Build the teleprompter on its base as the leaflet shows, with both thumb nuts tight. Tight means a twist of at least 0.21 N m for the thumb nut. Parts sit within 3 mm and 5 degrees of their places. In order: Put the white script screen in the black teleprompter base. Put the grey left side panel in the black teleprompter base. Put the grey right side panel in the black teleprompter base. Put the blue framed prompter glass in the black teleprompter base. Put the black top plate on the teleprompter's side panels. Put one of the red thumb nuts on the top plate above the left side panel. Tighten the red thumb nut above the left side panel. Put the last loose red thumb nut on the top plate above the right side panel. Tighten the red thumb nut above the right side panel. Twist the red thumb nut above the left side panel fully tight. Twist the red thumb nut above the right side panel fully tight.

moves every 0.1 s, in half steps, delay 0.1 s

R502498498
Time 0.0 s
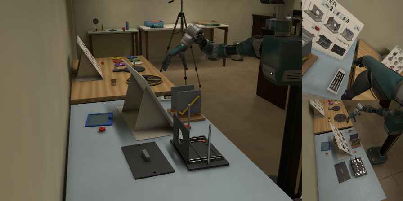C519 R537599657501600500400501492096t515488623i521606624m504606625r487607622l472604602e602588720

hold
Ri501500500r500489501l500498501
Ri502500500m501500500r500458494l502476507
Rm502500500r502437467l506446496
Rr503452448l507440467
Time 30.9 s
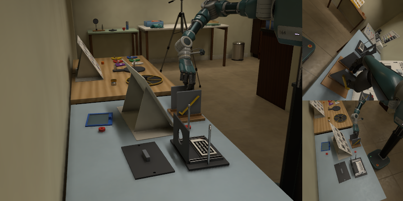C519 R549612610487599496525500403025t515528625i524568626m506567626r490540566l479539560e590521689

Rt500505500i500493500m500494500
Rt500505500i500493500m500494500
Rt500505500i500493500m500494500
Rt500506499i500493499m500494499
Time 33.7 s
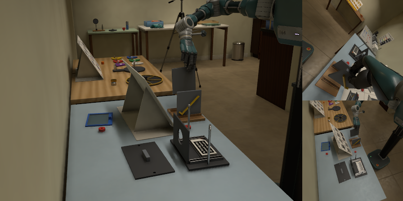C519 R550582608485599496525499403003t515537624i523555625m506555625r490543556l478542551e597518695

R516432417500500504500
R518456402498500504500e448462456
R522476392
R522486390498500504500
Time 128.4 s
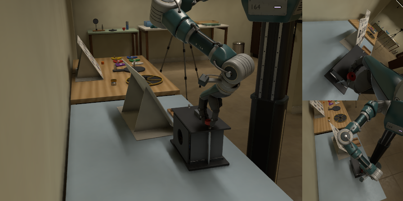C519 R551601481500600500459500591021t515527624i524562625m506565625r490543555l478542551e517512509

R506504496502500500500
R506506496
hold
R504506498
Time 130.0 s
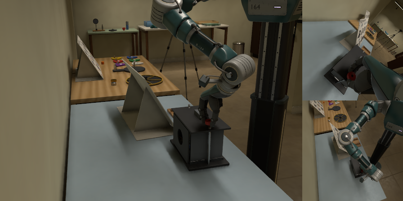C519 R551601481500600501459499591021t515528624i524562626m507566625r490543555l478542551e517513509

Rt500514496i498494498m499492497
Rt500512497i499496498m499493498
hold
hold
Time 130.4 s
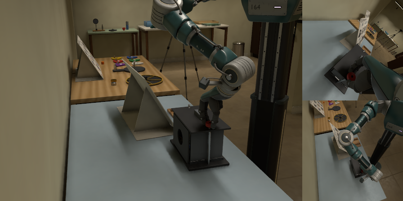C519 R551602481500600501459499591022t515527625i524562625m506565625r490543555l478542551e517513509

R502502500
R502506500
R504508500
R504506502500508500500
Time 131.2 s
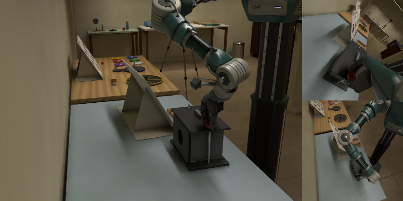C519 R551603481500600501498499600022t515527624i524562625m506565625r490543555l478542551e515517514

R506504502498622500500e461522569
R506504500498622500500
R506504500498622500500e457510590
R506504498498622498500
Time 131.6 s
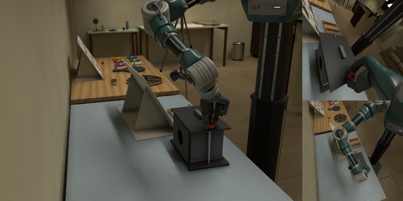C519 R552603482499600501574500568021t515527624i523562625m507565625r490543555l478542551e506520530

R504504498498620500500
R504504496498620500500e470502603
R502504496498614500500
R500504496498608500500
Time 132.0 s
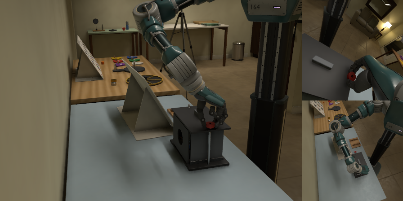C519 R553603481499600502600501491022t516527624i523562625m507565625r490543555l478542551e500520549

R500504496498598502500
R500504496498588500500e499510564
R500504496498582500500e518546575
R500506498498584500500e537576583
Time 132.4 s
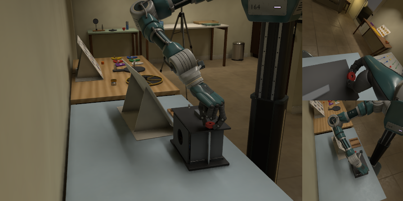C519 R553603481500600502574501432022t516527624i523562625m507564625r490543555l478542551e500523563

R500506498498588502500t499517495m499492498
R498506498498592502500
R498506498500602504500
R498508498500612504500
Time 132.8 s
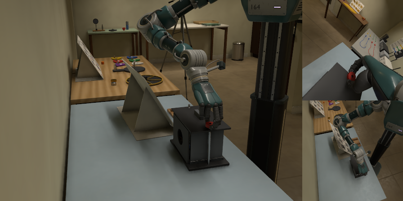C519 R553603480501600501521501402022t515527624i523562625m506565625r490543555l478542551e510539574

R496508498498620504500
R496508498498624502500
R496506500500624502500
R496506502502622502500e614580445
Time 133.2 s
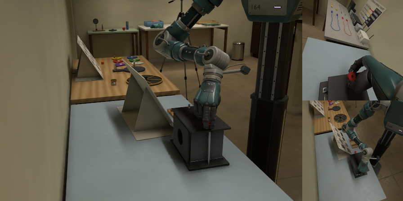C519 R553603480501600500442501418022t515526624i523561625m506564625r490543555l478542551e530559572

R496508502502622504500
R496506504502618504500e609550427
R498506504502580504500
R500506504502536502500
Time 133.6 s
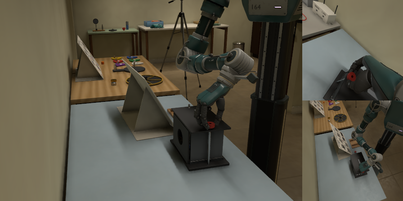C519 R552602479501600500401501485022t514526624i523561625m506564625r490543555l478542551e550569560

hold
hold
Rt501514497i499495499m500494498
Rt500506499i500498499m500498499
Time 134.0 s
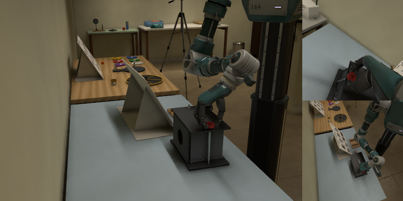C519 R552603480500600500400500493022t514526624i523561625m506564625r490543555l478542551e551569559

Rt500499500i500501500m500501500
Rt500499500m500501500
Rt500499500i500502500m500502500
Rt500499500i500502500m500503500
Rt500496500i500507500m500506500r500499501l500500501
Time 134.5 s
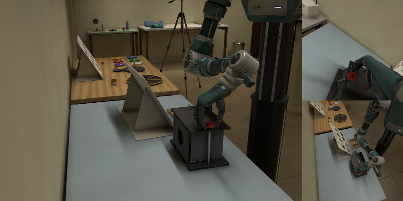C519 R552603480500600501400500493027t515523625i523563625m506566625r490543555l478542551e551569559

Rt500495499i500509500m500506500r500498504l500499504
Rt500497500l501497504
Rt500501500r500498506l500499504
R504500500500494500500r500499504l500500502
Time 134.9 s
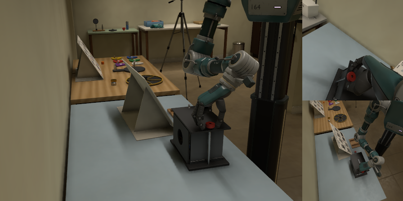C519 R552603480500600501400500493039t514519624i523572625m506572625r490541559l478540554e551569559

R502498502500458500500l500500502
R500496504500414500500r500500502e414466561
R498496506500388500500l500500502
R500498504500380498500r500500502e381428571
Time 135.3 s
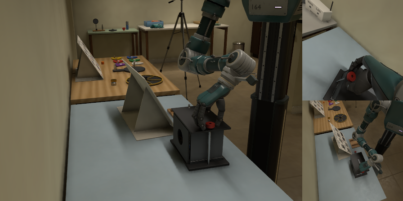C519 R552603480500600501410500456037t515521624i523572625m506573625r490540564l478540557e538564568

R502498500500378498500r500500502l501500502
R504498498500378498500l501499502e389404541
R504498498500380498500
R502496498500382498500
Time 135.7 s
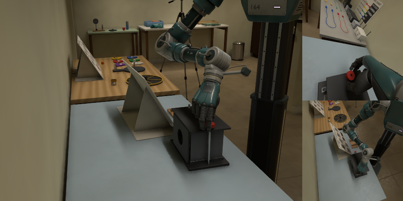C519 R552603481499600502474501403037t515521624i523572625m506573625r490540566l479539559e516546576

R502496498500392496500
R502494498500404496500
R502496498498414496500
R502496498498418498500e457428439
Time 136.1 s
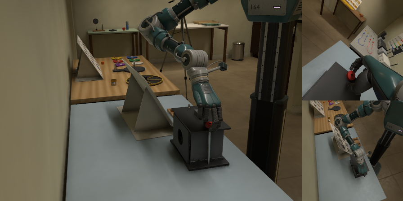C519 R552603481499600502545502411037t515521624i523572625m506573625r490540566l479539560e504530569

R502496498500420498500
R500496496500416498500
R504498500502406498500
R506498500502396498500
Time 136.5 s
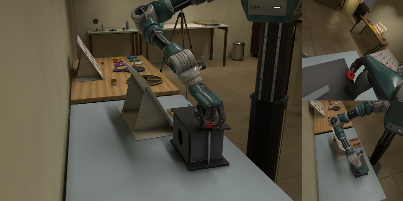C519 R552603480499600501587501451037t515521624i523572625m506573625r490540566l479539560e500523556

R508496499502388498500
R506496498500382500500
R506498500500380500500e532496393
R504500502502380500500
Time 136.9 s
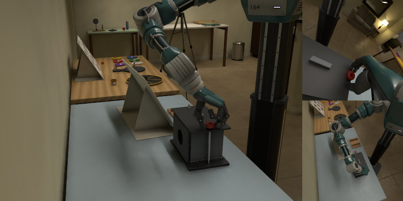C519 R552603480500600500596500527037t515521624i523572625m506573625r490540566l479539560e505524538

R504498502502380502500
R504498502502380502500e541480405
R502498502502380502500e539468409
R500500502502378504500
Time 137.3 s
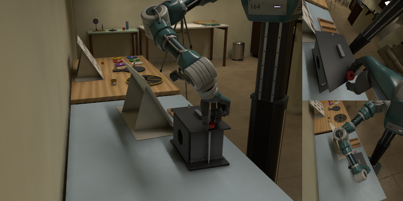C519 R553603481501600500544499590037t515521624i523572625m506573625r490540566l479539560e512520519

R500500502500378504500e535474437
R502498502500384502500
R502498500500422502500
R502498500502466502500
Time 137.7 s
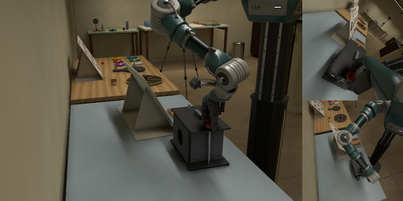C519 R552603481501600500465500594037t515521624i523572625m506573625r490540566l479539560e518516510

hold
hold
R502500500t500502500i500499500m500498500
Rt500505500i500496500m500495500
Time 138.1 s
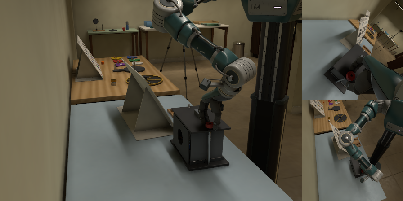C519 R552603481500600501459499591037t515521624i523572625m506573625r490540566l479539560e518516509

hold
Rt500504500i500496500m500495500
Rt500504500i500496500m500495500
Rt500504500i500496500m500495500
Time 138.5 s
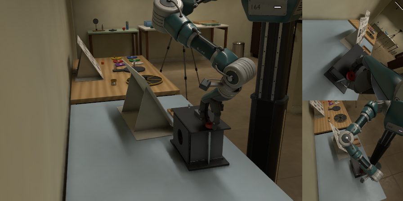C519 R552603481500600501459499591027t515526624i523568625m506567625r490540566l479539560e518516509

R502500500498506500500t500499500i500496500m501500500
R502500500498542500500t500503499i500499500m500498499
R502500498496586500500t501510498i500498499m500495498r500500499l500500499e482518529
R502502498498614500500t502516496i499495498m499492497r500500497l501500497
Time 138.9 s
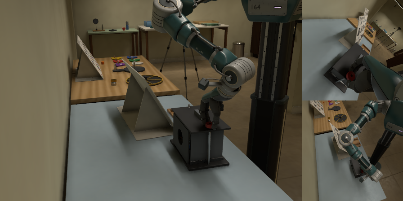C519 R552603481500600500477500597025t514526624i524566625m506566626r490540566l479539560e516518512

R502500498498620500500t502512497
R502500500498620498500t502512497i499493498m500491497r500500497l501500497e463518567
R502500500498620498500t502513496i499492498r500500497l500500497
R502500498498620498500t501515496m500490497
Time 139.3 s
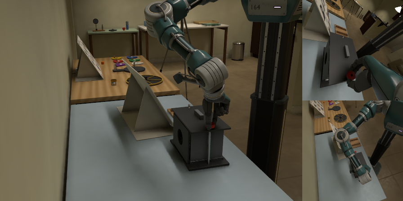C519 R552603481499600500557501582022t515529624i524566625m506566625r491540562l479539556e509521526

R502500498498620498500i498492498r499500497l500500498e461512597
R500500498498620500500l500501498
R500500496498618500500r500501497
R500500496498614500500e476496598
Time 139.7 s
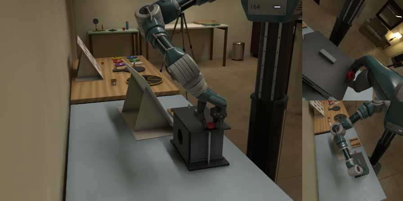C519 R552603481499600501599501512022t516529624i524566625m506565626r490540559l479540553e502523546

R498502496496608500500r500501498l500501499
R498502496496600500500
R500502498496592500500e502514574
R500502498498588500500t498515496m500492497r500501499l500501499e524552582
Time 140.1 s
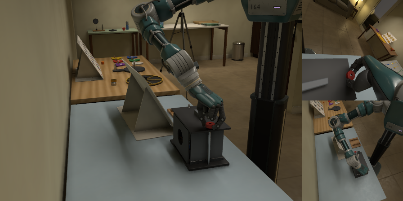C519 R552603481500600501581501442022t517529624i524566625m506564625r490541557l478541552e500523561

R500502498498586500500e543576585
R498504500498588502500
R498504500498592504500t499516495r499501499
R498504500498602504500
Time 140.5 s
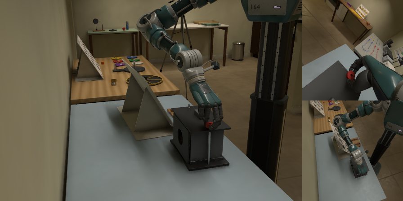C519 R552603481501600500533500406022t516528624i524566625m506564625r490542556l478542551e509538575

R498504500498614504500
R498504500498620502500
R498506500500622502500
R498506500500622504500
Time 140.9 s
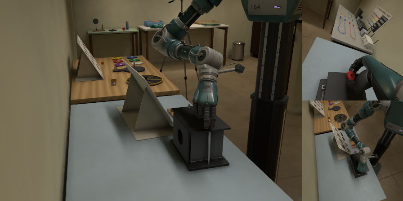C519 R552603481501600499457500410022t516528624i524565625m506563625r490543556l478542551e528557577

R500504500502622504500e622578438
R500504502502622504500
R500504502502612502500
R502504502502570502500
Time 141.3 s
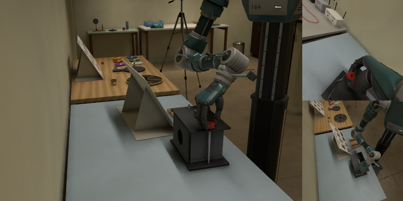C519 R552603480501600499404500473022t514527624i524564625m506563625r490543556l478542551e553570564

R502504502502528502500
hold
R500504504502500502500
Rt502513497i499496499m500496498
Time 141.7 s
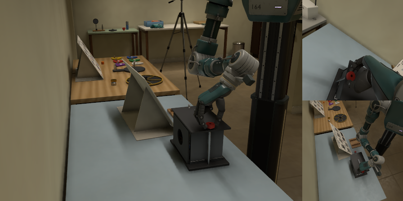C519 R552603480500600499400500494022t513527624i524564625m506563625r490543556l478542551e556571561

Rt500504500i500499500m500499500
Rt500499500i500501500m500501500
Rt500499500i500501500m500501500
Rt500499499i500502500m500503500
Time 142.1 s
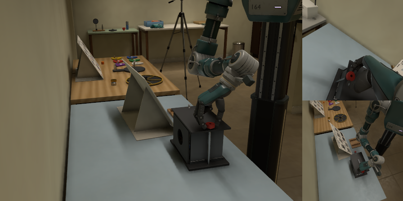C519 R552603481500600499400500494026t514524625i524565625m506564625r490543556l478542551e556571562

Rt500499499i500503500m500503500
Rt500496499i500505500m500507500r500499502l500499501
Rt501497500r500499504l500499504
Ri500503500r500498507l501497504
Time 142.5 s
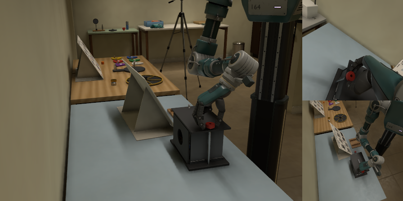C519 R551603481500600500400500494035t514521624i524570625m506570625r490541558l478541553e556571562

Rt501500501l501499505
R504498498500490500500i500501500m500501500r500500504e482496503
R502498498500448500500r500500502l501500503e444482532
R498498500500406502500r500500502l500500502
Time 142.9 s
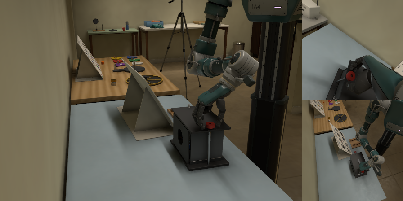C519 R552603480500600500402500480036t515521625i524572625m506572625r490541564l479539558e552570564

R498498502500384502500r500500502e383446575
R500498500500380500500l500500501
R502498498502380500500
R506498498502378500500e385404537
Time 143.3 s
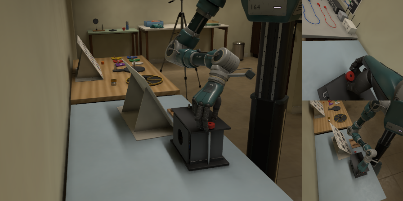C519 R551603480499600500448500415037t515521625i524572625m506572625r490541566l478539559e529557576

R506498500500378498500
R502496500500382498500
R500496498500394498500
R500494496500406498500
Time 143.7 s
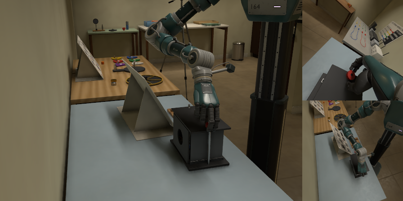C519 R552603480498600501526501404037t515521625i524572625m506572625r490541566l478539559e510538575

R504496498500412498500
R504496498500414498500e457434439
R504496498500416498500
R502496498500412498500
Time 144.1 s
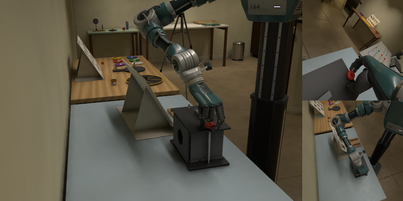C519 R551603480498600500576501435037t515521625i524572625m506572625r490541566l478539559e501526564

R506498500502400498500
R506498500502392500500
R508496497500384500500
R508498499502380500500e524498394
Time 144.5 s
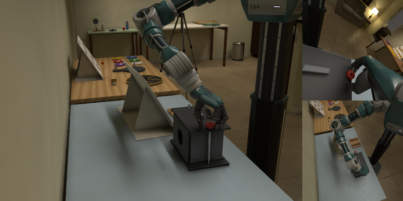C519 R552603480499600499600501503037t515521625i524572625m506572625r490541566l478539559e503526548

R506498502502378500500e529490389
R504498502502380502500
R504498502502380502500
R504500502502380504500e539474405
